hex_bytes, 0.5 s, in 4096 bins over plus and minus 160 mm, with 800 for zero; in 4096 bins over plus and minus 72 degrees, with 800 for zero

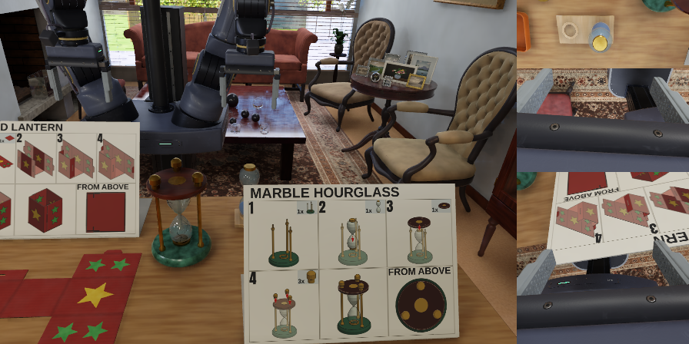R -411 267 879, 0 100 0, -100 0 2, 110. L -13 270 880, 0 100 0, -100 0 2, 110. Base. Camera 615, 2 46 89, 100 -3 0

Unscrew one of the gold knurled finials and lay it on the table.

6D98947FE80080080000080080280080080080000093789B800
